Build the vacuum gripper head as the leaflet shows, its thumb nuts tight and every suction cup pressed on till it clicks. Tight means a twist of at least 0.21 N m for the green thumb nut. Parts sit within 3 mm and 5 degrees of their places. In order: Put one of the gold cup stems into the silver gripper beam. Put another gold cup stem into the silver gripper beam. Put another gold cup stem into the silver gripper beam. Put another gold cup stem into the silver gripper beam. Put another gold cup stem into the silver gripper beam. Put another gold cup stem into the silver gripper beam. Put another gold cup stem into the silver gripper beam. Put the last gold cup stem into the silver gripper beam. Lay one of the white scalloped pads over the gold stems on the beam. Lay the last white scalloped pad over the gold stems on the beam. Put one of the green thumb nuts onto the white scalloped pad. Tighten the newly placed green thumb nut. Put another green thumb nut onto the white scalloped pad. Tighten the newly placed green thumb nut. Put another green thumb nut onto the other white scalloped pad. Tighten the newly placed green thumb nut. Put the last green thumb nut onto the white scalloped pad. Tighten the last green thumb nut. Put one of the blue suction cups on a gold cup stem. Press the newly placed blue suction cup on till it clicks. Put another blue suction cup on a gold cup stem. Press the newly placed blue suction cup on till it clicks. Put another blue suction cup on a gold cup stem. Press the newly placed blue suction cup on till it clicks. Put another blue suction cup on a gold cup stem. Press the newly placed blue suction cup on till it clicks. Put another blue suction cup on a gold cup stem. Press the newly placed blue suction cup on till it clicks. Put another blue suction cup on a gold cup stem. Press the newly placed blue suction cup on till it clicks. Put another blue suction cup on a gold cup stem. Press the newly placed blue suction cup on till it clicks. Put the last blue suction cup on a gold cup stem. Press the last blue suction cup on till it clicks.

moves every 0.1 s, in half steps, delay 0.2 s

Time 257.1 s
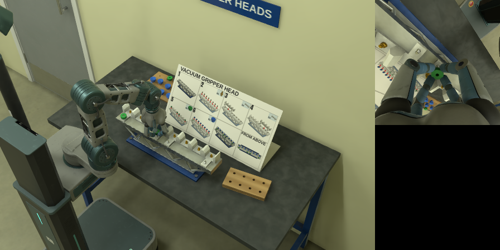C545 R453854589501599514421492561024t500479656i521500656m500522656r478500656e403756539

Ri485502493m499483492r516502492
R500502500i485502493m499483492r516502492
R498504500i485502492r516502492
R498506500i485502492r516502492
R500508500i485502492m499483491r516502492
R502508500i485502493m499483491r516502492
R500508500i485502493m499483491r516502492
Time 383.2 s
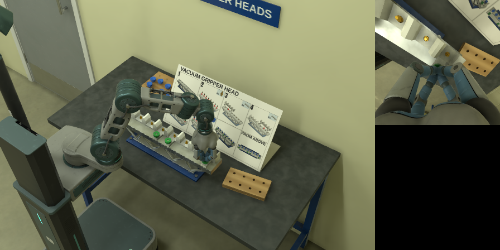C545 R506853549500600500575500434003t500489656i510500656m500511656r490500656e438764546

R498500500500394500500
R498500500500394500500
R500500500500392500500
R500500500500392500500
R500500500500392500500e500508490
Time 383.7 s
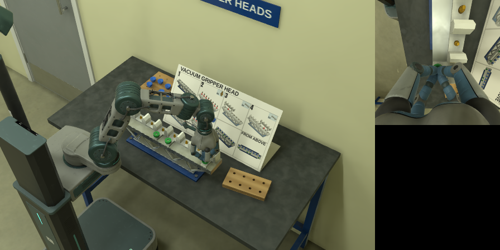C545 R506853549500600500597500525003t500489656i510500656m500511656r490500656e437765544

R500500502500392500500e500508490
R500500500500394500500e500506492
R500500500500394500500e499504494
R500500500498392500500e499504494
R500500500498392500500e499504496
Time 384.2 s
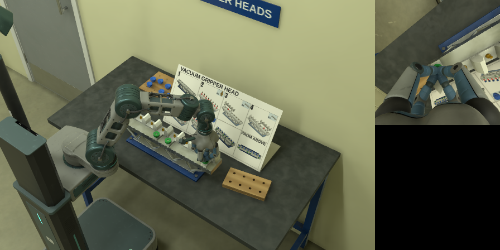C545 R506853549500600500542500591003t500489656i510500656m500511656r490500656e437766542

R500498500500392500500e497504495
R500500502500392500500e497506495
R500500500500394500500
R500500500500396500500
R500500500500412500500
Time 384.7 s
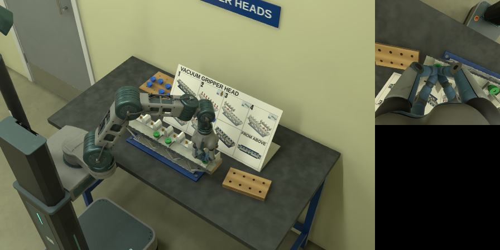C545 R506853549500600500440500580003t500489656i510500656m500511656r490500656e437768541

R500500500500434500500
R500504500500464500500
R500508500500486500500
R500510500
R498510500500504498500
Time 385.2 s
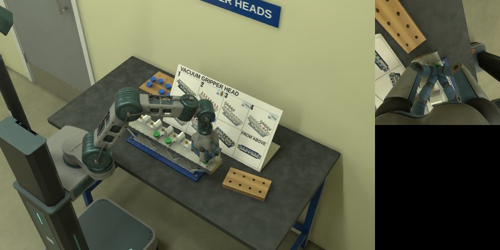C545 R506853549500600500403500525003t500489656i510500656m500511656r490500656e437768540

R498508500500524498500i493500496
R500508500500550500500
R500508500500576502500i493500496
R500508500500596502500i492500496r508500496
R500508500500606500500m500492496
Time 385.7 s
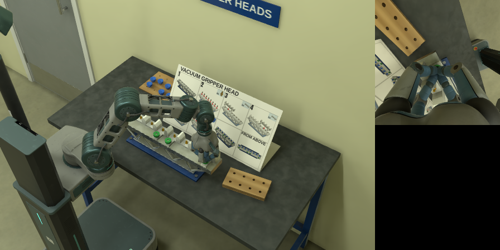C545 R506854548501600500408501539003t500489656i510500656m500511656r490500656e437768540

R500508500500608500500e502500500
R502508500500608500500e502502498
R502508500500608500500
R502508500500608500500
R502508500502608500500
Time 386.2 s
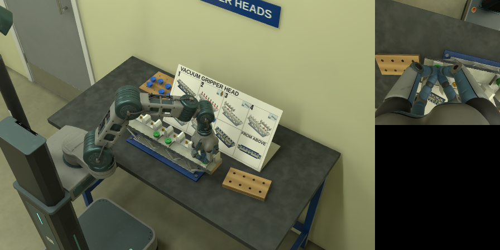C545 R506854549500600500474500597003t500489656i510500656m500511656r490500656e437767541

R502508498502608500500
R502508498500608500500
R502508500500608500500
R500508500500608500500
R500508500500608500500e503502505
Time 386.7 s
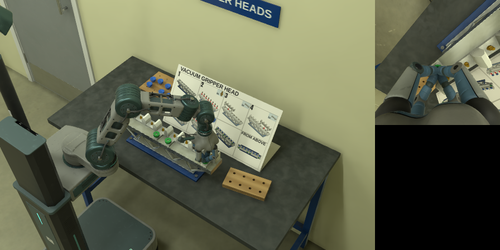C545 R506854549501600500564500577003t500489656i510500656m500511656r490500656e438766543

R500508500500610502500
R500508500502608500500
R500508500500608500500
R500506500500608500500
R500506500500608500500
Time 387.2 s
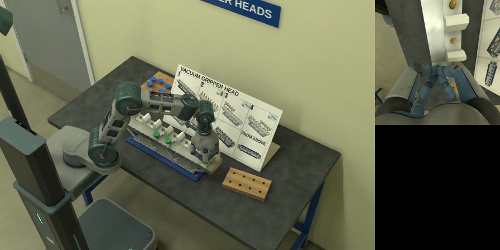C545 R506854549500600500600500491003t500489656i510500656m500511656r490500656e438765544

R500506500500608500500
R500506500500608500500e505500505
R500506498502608500500
R500506498502608500500
R500506500500610500500
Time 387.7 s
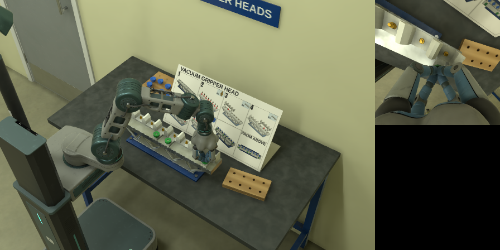C545 R506854549500600500550499413003t500489656i510500656m500511656r490500656e438764547

R500506502500608500500
R498506500500608500500
R498506500500608502500e502500509
R498506502500608502500e503500507
R498506500500604500500
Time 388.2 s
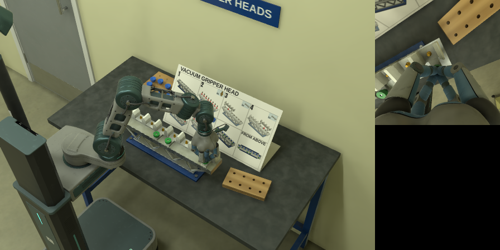C545 R506854549501600500458500409003t500489656i510500656m500511656r490500656e438763550

R498506500500590500500
R500506502500568500500
R500506502500538500500
hold
hold
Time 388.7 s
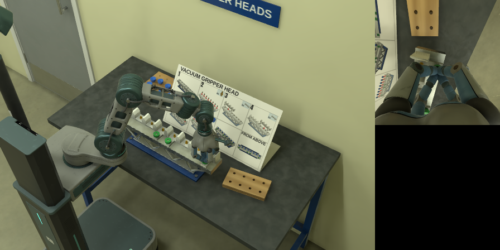C545 R506854548501600500405500470003t500489656i510500656m500511656r490500656e439763552

hold
R500498502
R500492502502498500500
R500490500502478500500
R500494498500454500500
R500500500500426500500
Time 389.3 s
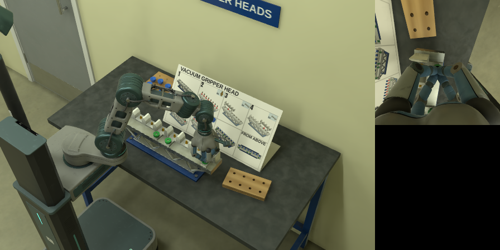C545 R506854549500600500403500474003t500489656i510500656m500511656r490500656e438762553

R500502502500406500500
R498500500500396500500i492500496
R500500500498394500500e499504482
R500500500500394500500
R500500498500394500500m500492496
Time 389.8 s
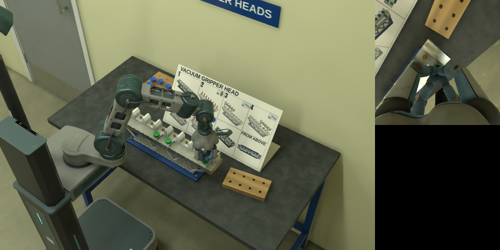C545 R506853549500600500441500419003t500489656i510500656m500511656r490500656e438763551

R500500500500394500500r507500496
R500500502500394500500
R500500498500394500500
R500500498500394500500
R500500500500394500500
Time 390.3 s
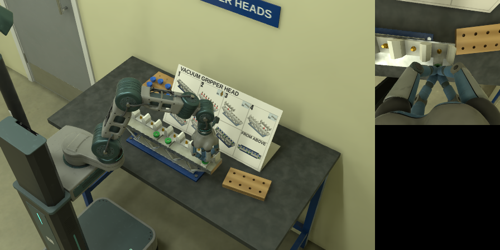C545 R506853549500600500533500405003t500489656i510500656m500511656r490500656e438763547

R500500502500394500500e498506487
R500500500500396500500e499508485
R500500500500396500500e500506490
R500500500500394500500e502504492
R500500502498394500500e500504492
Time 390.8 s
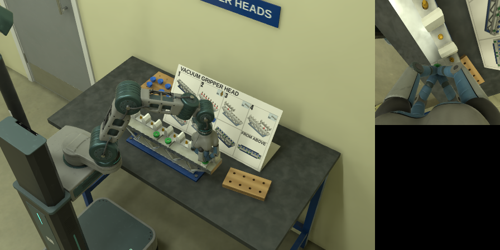C545 R506853549501600500596500472003t500489656i510500656m500511656r490500656e437765545

R498500500498394500500
R500500500500394500500
R500500500500394500500
R500500500500394500500
R500500500500394500500
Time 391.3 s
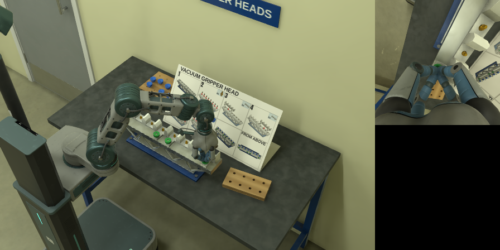C545 R506853549501600500578499563003t500489656i510500656m500511656r490500656e437766543

R500500500498394500500
R500500500498394500500
R500500502500394500500
R500500500500396500500e500510492
R500500500500396500500e498510491
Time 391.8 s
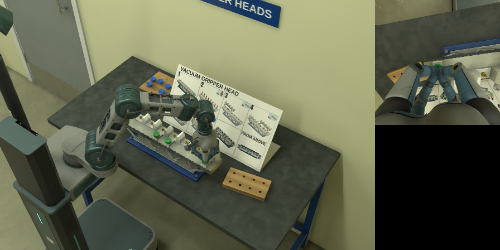C545 R506853549500600500493500600003t500489656i510500656m500511656r490500656e437766542

R498498500500394500500e497506493
R500498500500396500500e499504496
R500500500500414500500
R500502500500436500500
R500504502500464498500
